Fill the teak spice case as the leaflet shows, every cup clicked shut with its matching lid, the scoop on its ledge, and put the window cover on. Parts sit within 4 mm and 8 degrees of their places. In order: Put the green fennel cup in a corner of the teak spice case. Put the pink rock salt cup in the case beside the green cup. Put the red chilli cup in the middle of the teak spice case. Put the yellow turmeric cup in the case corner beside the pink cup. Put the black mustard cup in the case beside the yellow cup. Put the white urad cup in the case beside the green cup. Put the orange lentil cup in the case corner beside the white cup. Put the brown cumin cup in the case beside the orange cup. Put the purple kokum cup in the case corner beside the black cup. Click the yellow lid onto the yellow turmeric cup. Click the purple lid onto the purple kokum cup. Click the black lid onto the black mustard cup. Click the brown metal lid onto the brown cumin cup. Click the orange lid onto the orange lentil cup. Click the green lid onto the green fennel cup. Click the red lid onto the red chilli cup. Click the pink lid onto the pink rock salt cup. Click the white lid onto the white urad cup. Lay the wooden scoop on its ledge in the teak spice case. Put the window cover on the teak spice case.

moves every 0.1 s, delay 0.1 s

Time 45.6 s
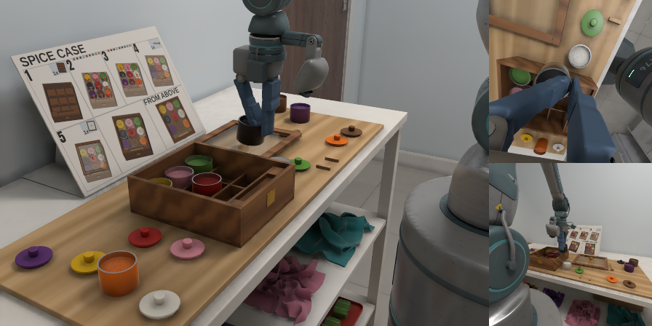C523 R510580485499600502586502450004e578456452

R465499455500500503500
R464499456500500503500
R464500457500500504500
R466509460501500504500
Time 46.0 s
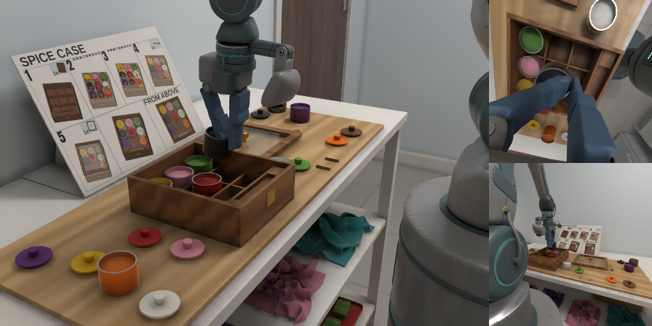C523 R493579465495600504586506450004e571457447

R471517464
R481521476500499502500
R491519489500499502500
R499512497500500502500
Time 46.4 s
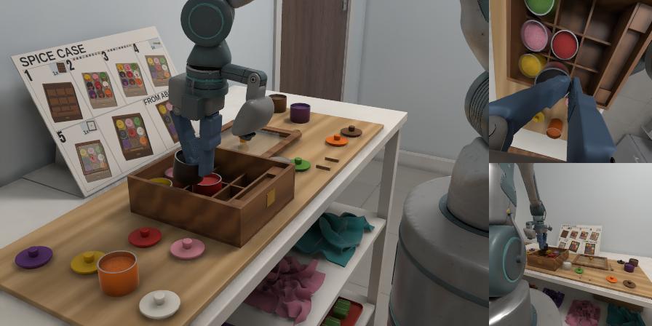C523 R483585452493600505586509450004e562461443

R501506499
R501501499
hold
hold
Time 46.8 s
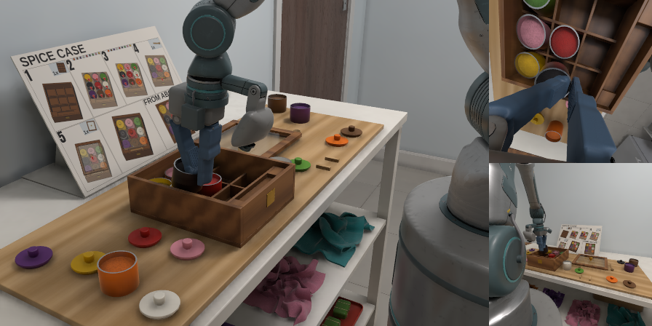C523 R482589452491599505586510450004e559462443

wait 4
R502498501
hold
hold
hold
R499501498498500498500
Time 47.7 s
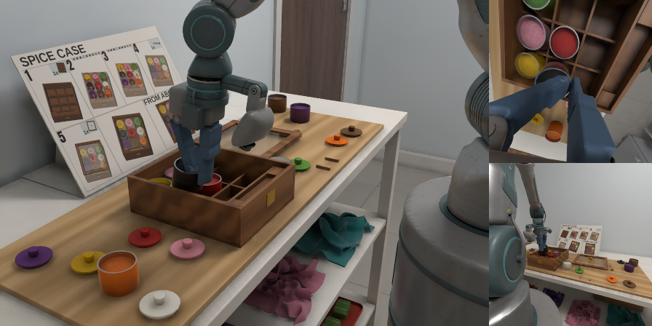C523 R483589452491599505586510450004e559462443

R497504497496500495500
R496509498
R498512501
R501511500
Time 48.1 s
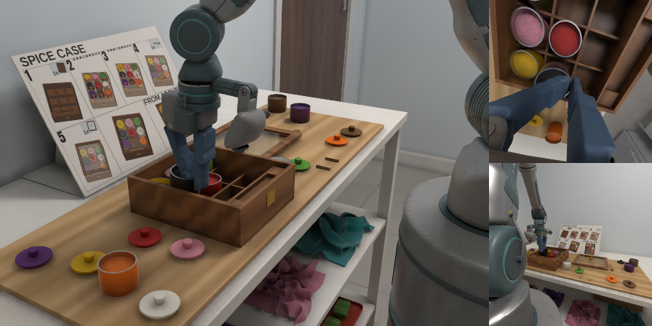C523 R481592451496600502586504450004e555464444

R504508499
R505506498
R504505498
R502506499498500498500
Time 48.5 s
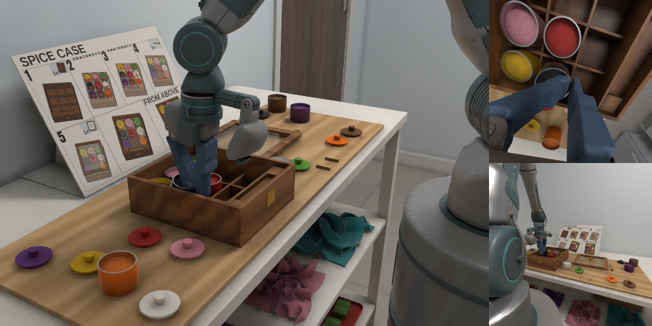C523 R482596451496600502586505450004e553465444

R501507501496500494500
R500509503494500490500
R500508502493500488514
R500505501495500492507
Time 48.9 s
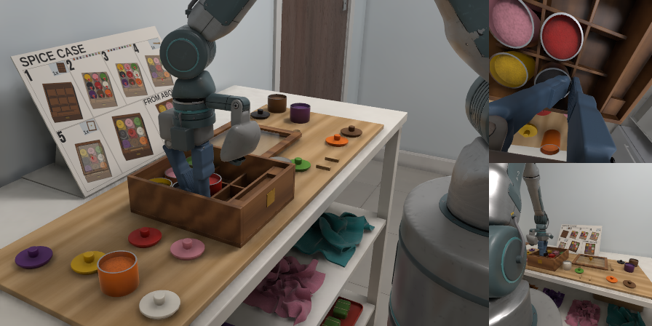C523 R482600451506600496586493450004e548468446

hold
hold
hold
hold
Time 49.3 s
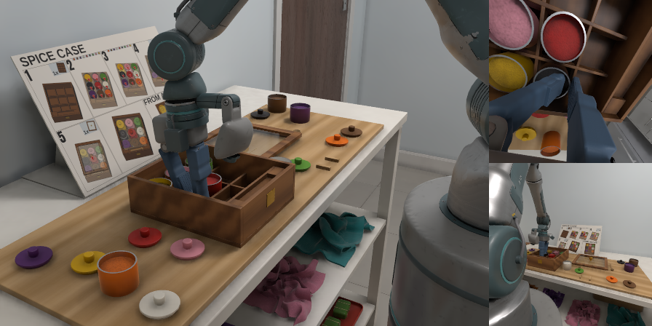C523 R481600451511599493586487450012e544471447

R501490500
R502478501
R508464506
R517460513
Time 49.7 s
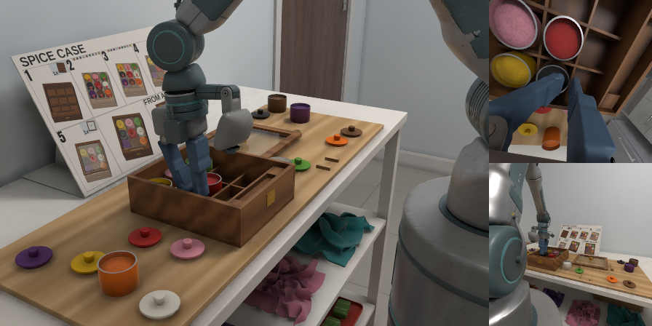C523 R481596452511599493586487450013e546470447

R527467523501500501500
R536480530501500501500
R540491533501500501500
R541496534501500501500
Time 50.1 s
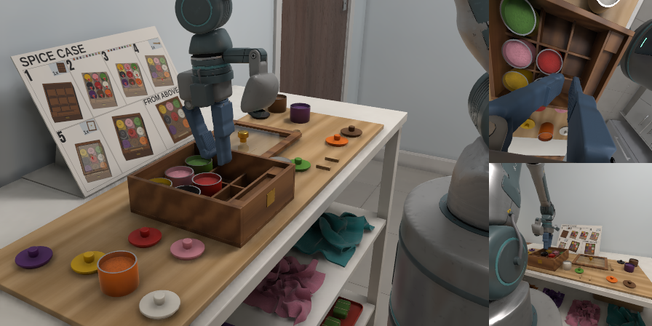C523 R493583462509599494586489450013e559462449

R541499534
R541499535501500501500
R541500535502500501500
R540502533
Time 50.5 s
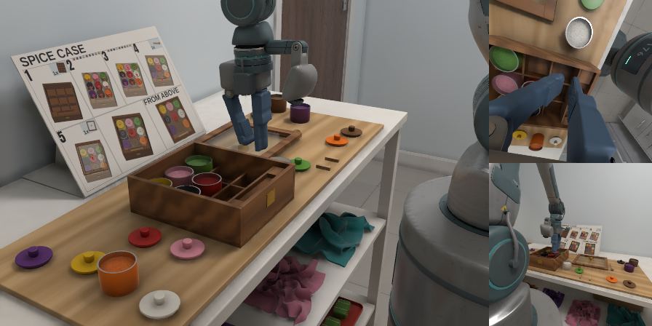C523 R509583476507600494586491450013e571458452

R537510530
R532518527501500500500
R521520518502500500500
R510516509
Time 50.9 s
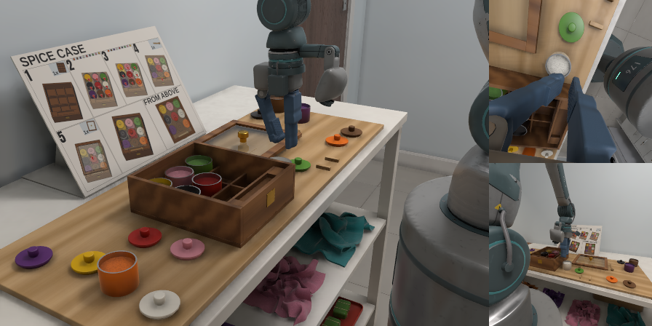C523 R522587487506600495586492450013e576457456

R503511502
R502506501
R501502500
R501500500500500501500
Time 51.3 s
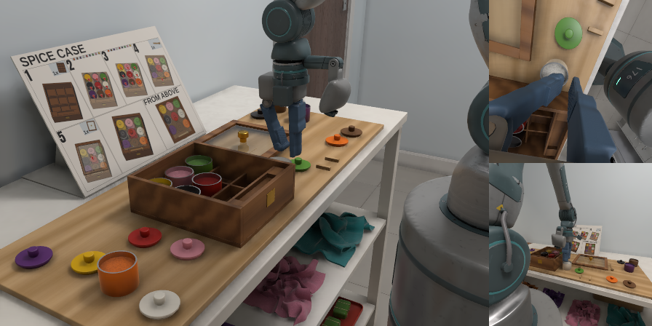C523 R524593490506600496586493450013e574458458

hold
hold
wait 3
R500499499
hold
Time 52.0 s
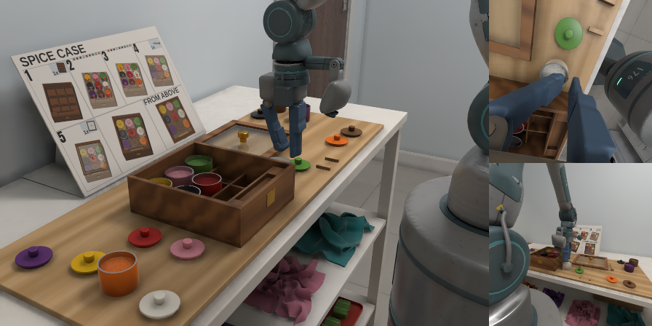C523 R524593490505600496586493450013e574458458

hold
R501499499
hold
R501500499
R501507499
R501516498
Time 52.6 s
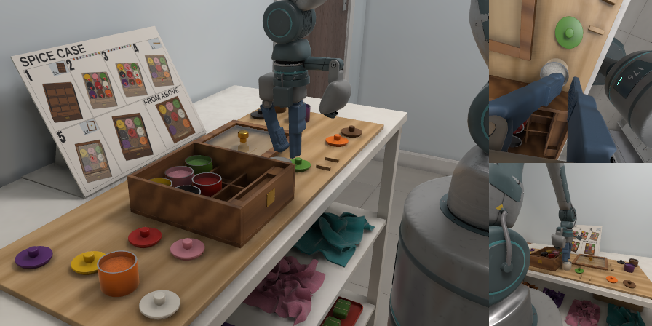C523 R524593489505600496586493450013e574458458

R501523499
R501524499
R501516500
R501507500
